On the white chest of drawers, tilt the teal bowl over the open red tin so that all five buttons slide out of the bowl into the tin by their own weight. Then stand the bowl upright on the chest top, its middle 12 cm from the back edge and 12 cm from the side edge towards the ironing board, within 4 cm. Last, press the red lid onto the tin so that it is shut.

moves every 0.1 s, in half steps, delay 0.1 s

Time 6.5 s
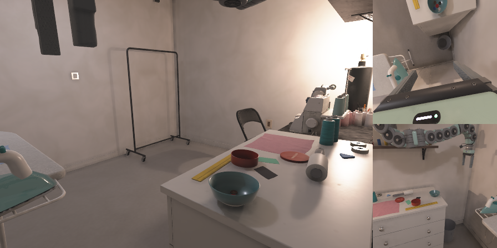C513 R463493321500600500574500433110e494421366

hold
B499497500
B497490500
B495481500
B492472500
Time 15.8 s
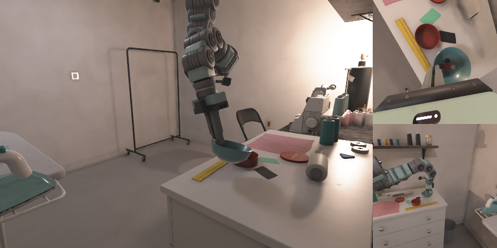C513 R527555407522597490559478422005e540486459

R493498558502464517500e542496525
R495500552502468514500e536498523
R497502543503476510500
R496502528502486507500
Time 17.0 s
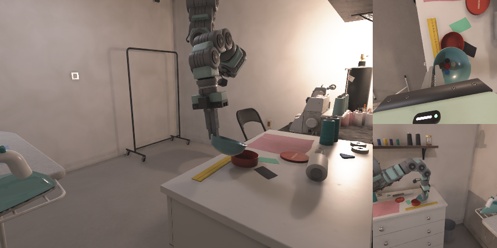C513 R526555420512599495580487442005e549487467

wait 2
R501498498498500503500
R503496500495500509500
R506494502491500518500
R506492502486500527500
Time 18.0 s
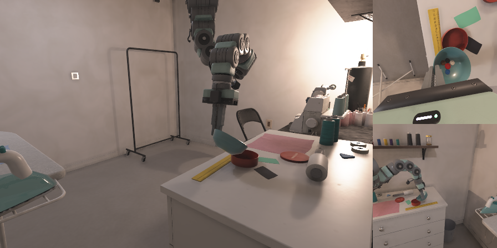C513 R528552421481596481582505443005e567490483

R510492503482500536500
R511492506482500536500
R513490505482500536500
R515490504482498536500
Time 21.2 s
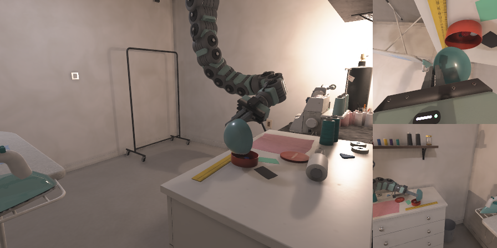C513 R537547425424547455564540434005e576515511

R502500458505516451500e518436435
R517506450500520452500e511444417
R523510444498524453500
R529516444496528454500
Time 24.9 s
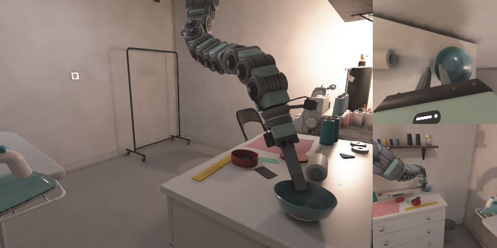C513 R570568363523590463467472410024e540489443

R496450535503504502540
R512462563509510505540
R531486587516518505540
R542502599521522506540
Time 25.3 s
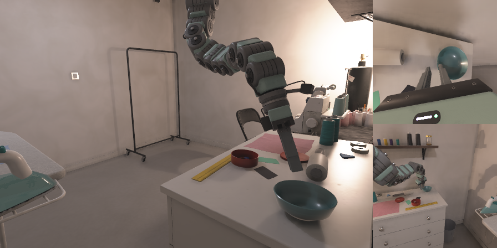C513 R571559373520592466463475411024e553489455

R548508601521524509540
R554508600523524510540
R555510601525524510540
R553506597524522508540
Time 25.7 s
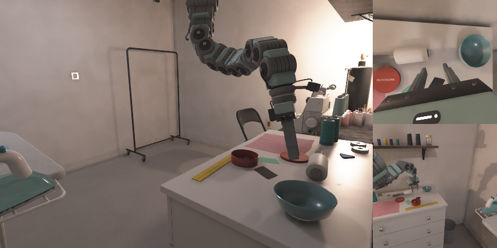C513 R581560394512597477449486415058e569489466

R555506596521522509540
R555508599521524509538
R552508599524522508500
R545506586519518508500
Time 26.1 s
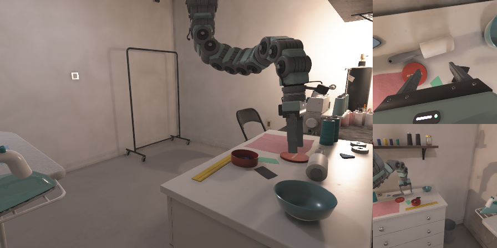C513 R591562411505599489437494422089e577487473

R537504567515516507500
R523504546510510503500
R511500521506504502500
R504500508
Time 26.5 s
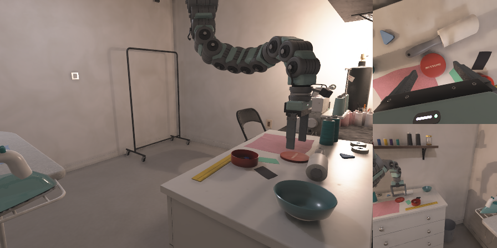C513 R599563426500600499429500430109e583486479

hold
hold
hold
hold
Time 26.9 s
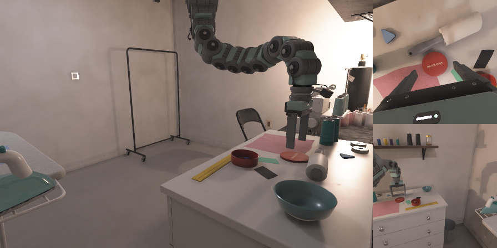C513 R599563426500600500429500430109e583486478

R500506500
R500512500
R500524500
R502536501
R502544501
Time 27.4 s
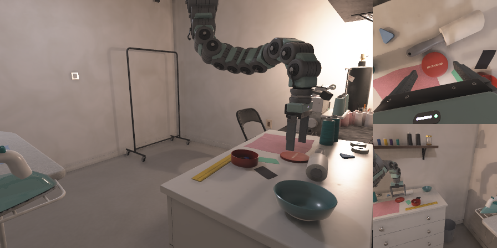C513 R599567426499600500429500430109e582489478

R502542501
R498532499500502497500
R498520499
R500512500
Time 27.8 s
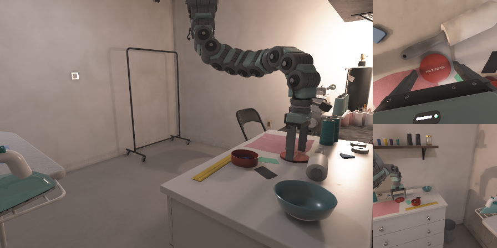C513 R599574426500600501429500430109e580492477

R502506501
R502504501
R502502501500500500460
R502500501500500500460
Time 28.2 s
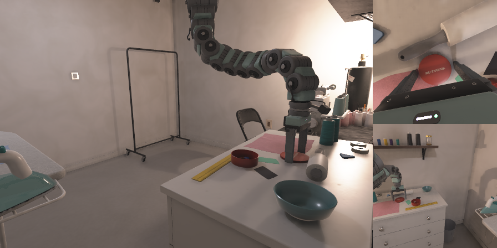C513 R599576426500600500428501430109e579493477

R500500500500500500460
R500500500
R499500502500500500460
R502500501500500500460
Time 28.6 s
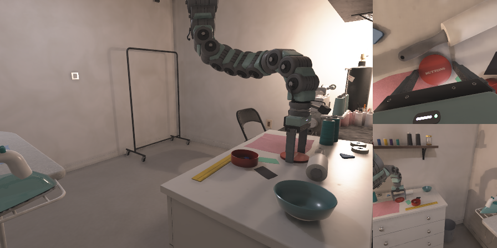C513 R599576426500600500428500430098e579493477

R500500500500500500490
R500500500500500500490
R499500502500500500490
hold
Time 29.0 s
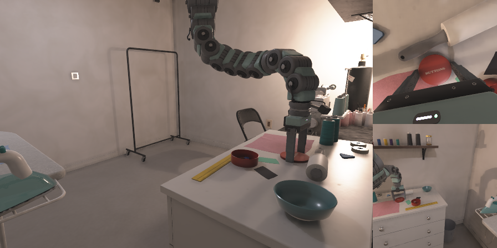C513 R599576427500600500428500430097e579493477

hold
hold
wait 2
R500488500
R500474500
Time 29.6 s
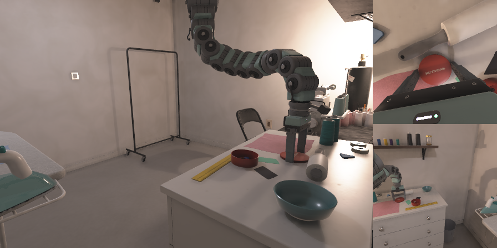C513 R599575427500600500428500430097e579493477

R497454498
R487440495
R457444494
R426462498502502501500
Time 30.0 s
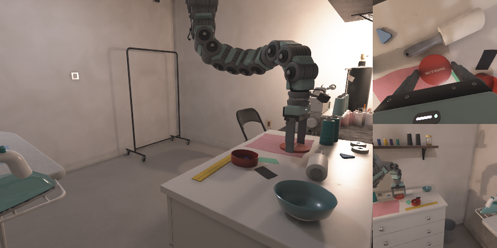C513 R597565426501600500429501430097e581489479

R403480498500504503500
R394492499502506504500
R391500496
R388504491500504503500e463508486
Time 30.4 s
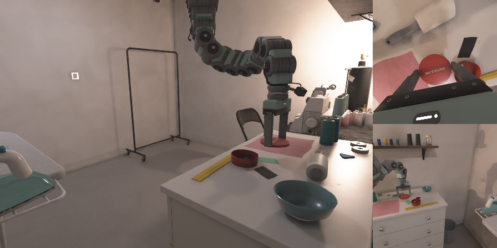C513 R578561426501600500426501432097e578488481

R389502492500506503500
R398502497e464502485
R411500497500504503500e468498483
R428500497500504500500e471498485
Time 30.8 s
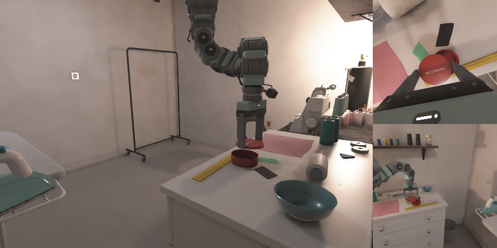C513 R554562425500600500424501435097e568489477

R454500497e480500490
R476500499
R493498499
hold
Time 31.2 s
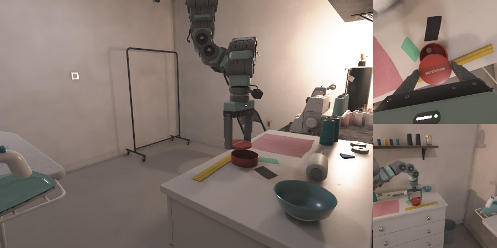C513 R547562425501600500424501436097e566489476

hold
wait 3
R502502497497500498500
R505504494492500494500
R510508487486500489500
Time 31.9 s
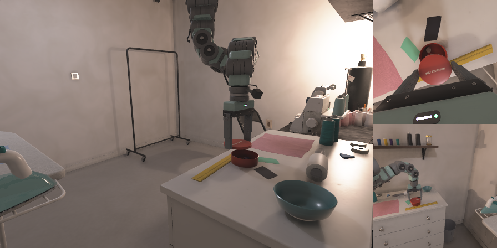C513 R547562424501600499424500436097e566489476

R514512483481500482500e490512523
R514516483481500482500e486522525
R509518485484502488500e488522521
R514512483491500493500e494512508
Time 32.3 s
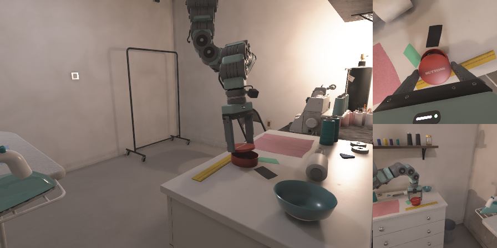C513 R550564422511599488424501435097e564492480

R514506485497500498500
R511504489502500501500
R507504491505500504500
R505506494511500509500
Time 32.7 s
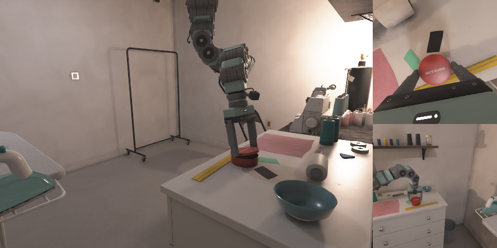C513 R552566418514598485424501436097e563493480

R505510496517500514500
R501512498521500519500
R498510499519500518500
R498510499513500510500
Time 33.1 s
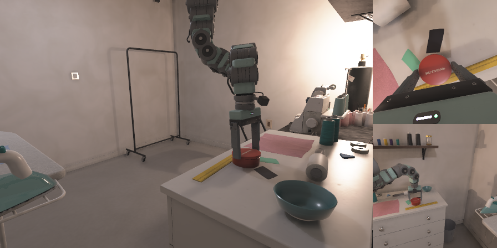C513 R553569418502600498423500436097e563493471

R499512502508500503500
R499516504
R499520504500500500500
R499520504
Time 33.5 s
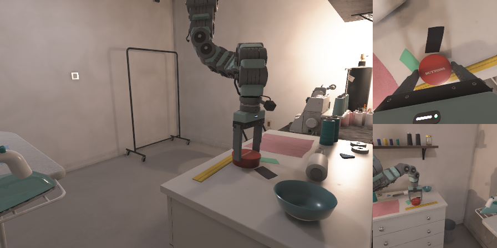C513 R553570417499600503423501436098e562493469

hold
hold
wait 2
R498508506
R498504506500500500514
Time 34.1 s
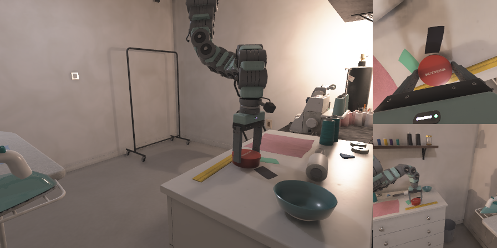C513 R553571417499600502423501436097e562494469

R499502504
hold
hold
R499502502
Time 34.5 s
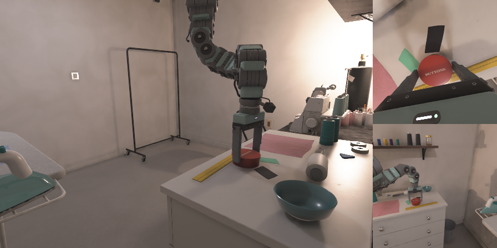C513 R553571417499600503423501436105e562494469

hold
hold
R502492501
R502482501
R500478500
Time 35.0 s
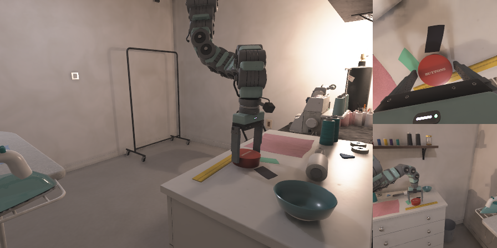C513 R553570418499600502423501436110e562494470

R499480502498500499500e508482503
R500486500e506486505
hold
hold
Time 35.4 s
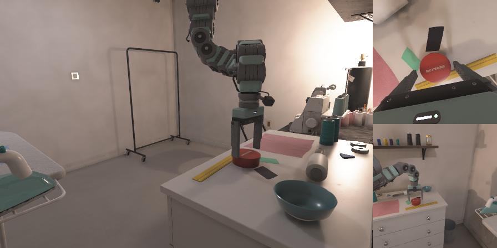C513 R553566418500600501423501436110e564491470

R502502501500500500460
R500500500500500500460
R500500500500500500460
hold
R502500501500500500460
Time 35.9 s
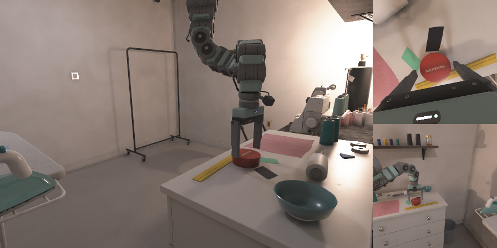C513 R553566418499600501423500436108e564491470

R500500500500500500460
R500500500500500500460
R500500500500500500463
hold
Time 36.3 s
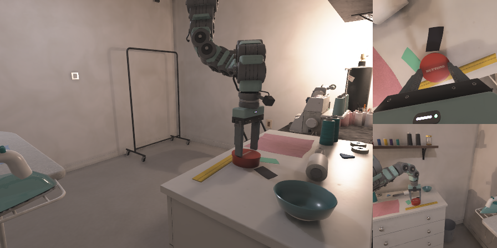C513 R553566418499600501423500436071e564491470

hold
hold
hold
R500502500
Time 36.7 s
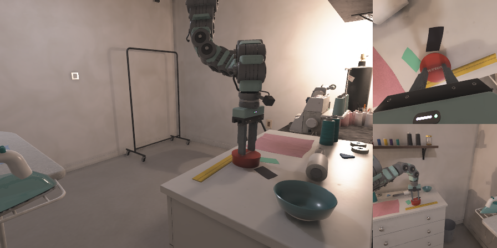C513 R553566418499600501423500436043e564491470

R500508500
R501514498
R501514498
R500516500
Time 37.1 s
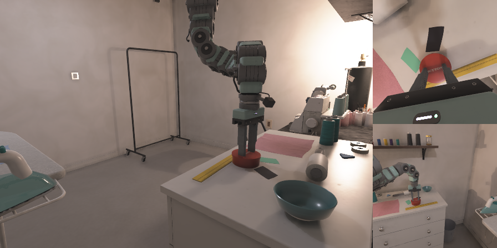C513 R553567417499600502423500436044e563491470

R499520502
R499522502
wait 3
R500512503498500499540
R500498503498500499540
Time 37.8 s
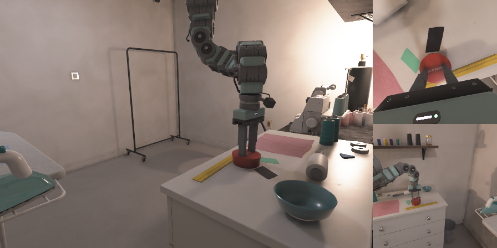C513 R553567417499600502423500436044e563491470

R499472502498500499540
R498444499500500500540
R501428496500500500540
R500430497500500500540
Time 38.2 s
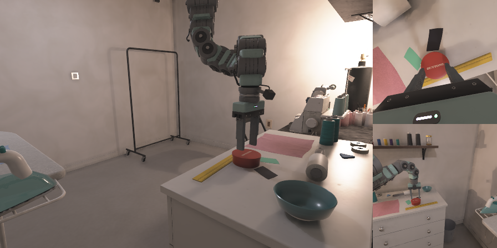C513 R553558417499600501423500436069e566487470

R498448499500500500540
R500472500
hold
R499498502
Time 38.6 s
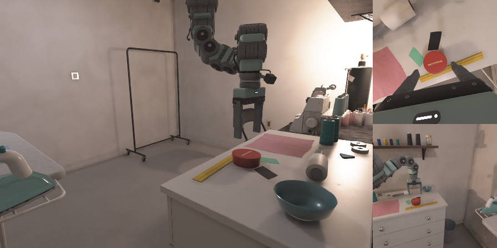C513 R553551417500600501423500436101e567483469

hold
hold
hold
hold
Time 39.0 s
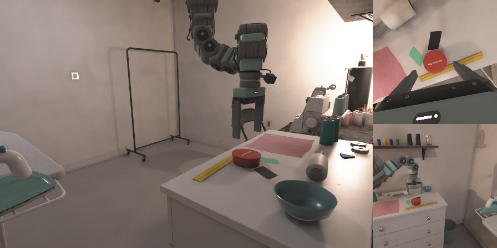C513 R553551418499600501423500436109e567483469

hold
hold
hold
hold
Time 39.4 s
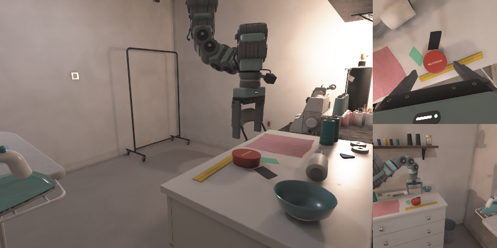C513 R553551418499600501423500436109e567483469

done
